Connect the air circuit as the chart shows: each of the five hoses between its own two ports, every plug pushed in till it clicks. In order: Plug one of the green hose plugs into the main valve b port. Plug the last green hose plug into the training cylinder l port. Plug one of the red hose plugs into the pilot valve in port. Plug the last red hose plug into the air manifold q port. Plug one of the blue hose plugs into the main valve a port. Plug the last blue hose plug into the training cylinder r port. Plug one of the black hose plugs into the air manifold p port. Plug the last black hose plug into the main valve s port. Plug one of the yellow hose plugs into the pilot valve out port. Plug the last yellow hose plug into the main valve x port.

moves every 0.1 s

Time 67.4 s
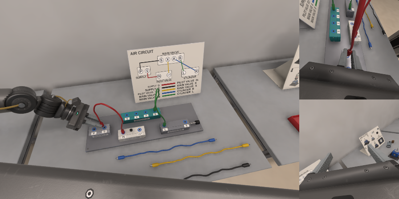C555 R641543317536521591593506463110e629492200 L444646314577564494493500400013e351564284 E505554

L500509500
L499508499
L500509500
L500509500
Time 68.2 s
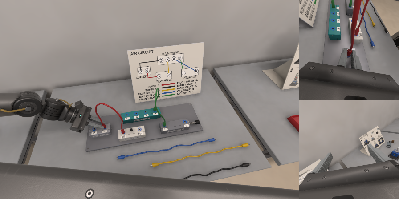C555 R641543317536521591593506463110e629492201 L444651315578562495493501400013e352567286 E505554

hold
L500511499499500503500
L500507499
L500503499
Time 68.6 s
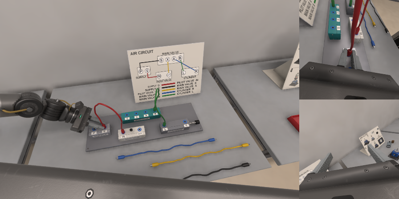C555 R641543317536521591593506463110e629492201 L444652315578562495493501400013e352567287 E505554

L500502499
hold
hold
hold
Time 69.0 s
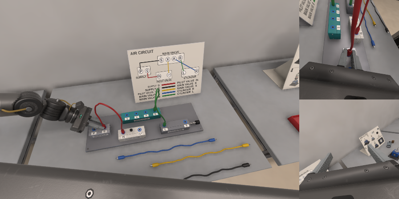C555 R641543317536521591593506463110e629492200 L444652315577563495493500400013e353567286 E505554

hold
L500500499
L500498499
hold
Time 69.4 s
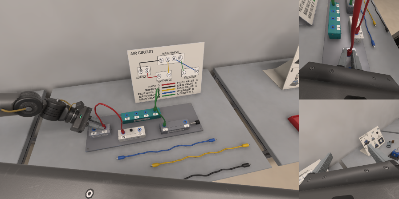C555 R641543317536521591593505463110e629492200 L444652314577564495493500400013e353567286 E505554

hold
hold
L500499500500500500512
L500500500500500500521
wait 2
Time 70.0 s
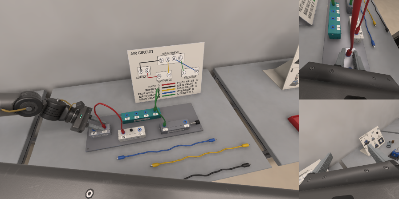C555 R641543317536521591593505463110e629492200 L444652314577564495493500400023e353567286 E505554

hold
L499499501
L493494501
L487488501
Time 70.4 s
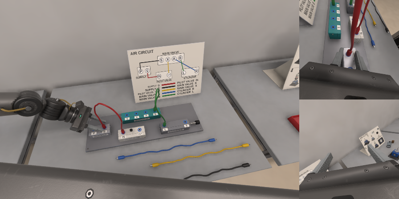C555 R641543317536521591593505463110e629492200 L444651315577564495493500400034e352566285 E505554

L481480501
L479473501
L481469501
L485468501
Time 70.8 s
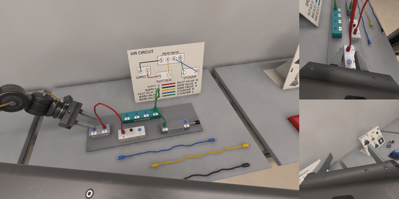C555 R641543317536521591593505463110e629492200 L436641315577564495493500400034e348561277 E505554

L489472501
L492477501
L495487501
hold
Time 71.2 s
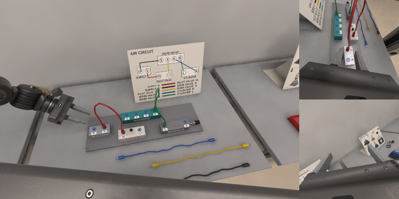C555 R641543317536521591593506463110e629492200 L432632316577564495493500400034e345558272 E505554

hold
hold
B497500502
B488500508
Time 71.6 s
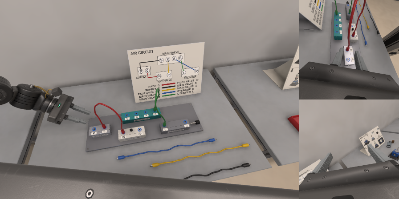C555 R641543317536521591593505463110e629492200 L432632315577564495493500400034e345558271 E505554

B475500517
L499498496 B462499525
R498497493 B451499532
B444498535
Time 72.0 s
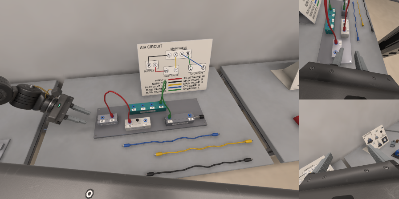C555 R641543317536521591593505463110e629492199 L432632315577564494493500400034e346558271 E505554

L500499498 B440498538
R501501501 B440498539
B441498538
B447498534
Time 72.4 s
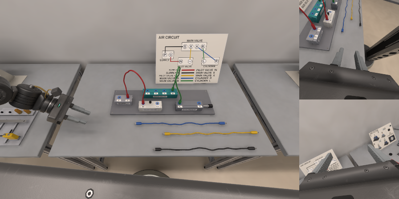C555 R641543317536521591593505463110e629492201 L432632315577564495493500400034e345558272 E505554

B454499528
B465499521
B477499514
R502502504 L502501504 B491500506
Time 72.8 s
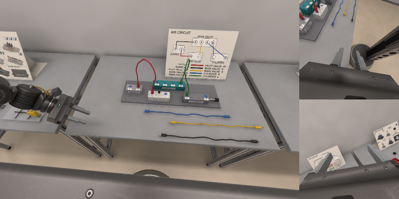C555 R641543317536521591593506463110e629492202 L432632316577564495493501400034e345558271 E505554

hold
hold
hold
hold
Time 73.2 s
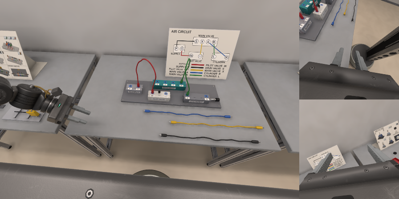C556 R641544316536521591593505463110e629492199 L432632315577564494493500400034e345558271 E505554

L499499498
hold
hold
hold
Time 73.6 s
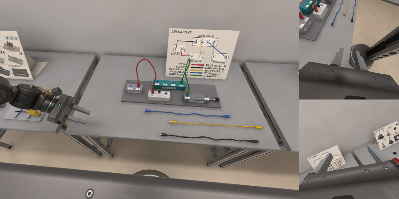C555 R641543317536521591593506463110e629492200 L432632315577564495493500400034e345558271 E505554

hold
hold
R501511502500500500460
R502525507500500501460
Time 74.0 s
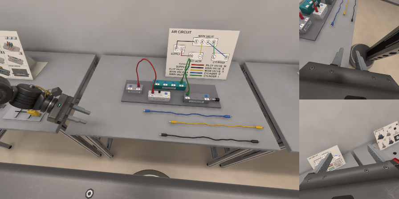C555 R641544317536521591593505462110e631493201 L432632316577564495493500400034e346558272 E505554

R502542512499499504460
R502553514499499506460
R501563515498498511460
R499568516496497515464
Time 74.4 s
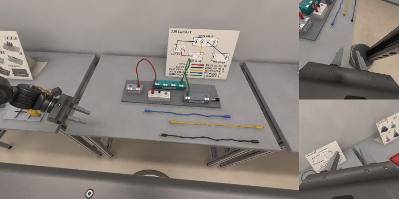C555 R641564322532525591592513464056e647514207 L432632315577564495493500400034e345558271 E505554

R495570517495497521500
R490568517493497524500
R480565517492498526500
R470560517490498527500
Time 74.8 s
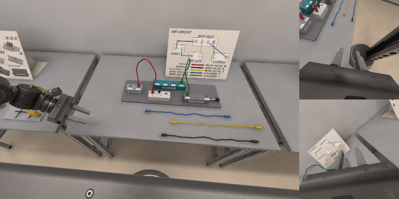C555 R638591329518541589586538465034e656532217 L432632315577564495493500400034e345558271 E505554

R456549515489499527500
R446538513488500527500
R440524510488501525500
R441513507488502523500
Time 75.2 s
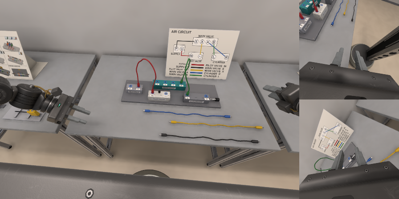C555 R620607334501556583570559459034e660554231 L432632315577564495493500400034e345558271 E505554

R441505505487503521500e492568559
R438502505485503521500
R434499507484503521500
R431498507483504522500e473507580
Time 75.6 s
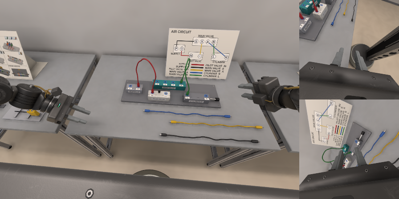C555 R592609337482569570545569444034e654576257 L432632315577564495493500400034e345558272 E505554

R430498506481505521500e474484573
R431498505480506520500e474472565
R430498505479506520500e472469558
R430498505479506519500e469467552
